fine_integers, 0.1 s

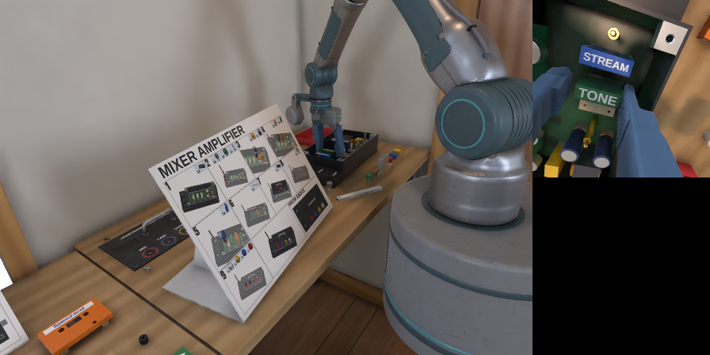R 508 -256 844, 0 0 -100, 100 2 0, 58. Base. Camera -46 691 1282, 58 -69 -43, -78 -62 -7
50786,-25589,84417,-21945,-22423,24,5804,0,0,0

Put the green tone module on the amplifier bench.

50772,-25587,84444,-21978,-22456,-73,1804,-2,-2,-3
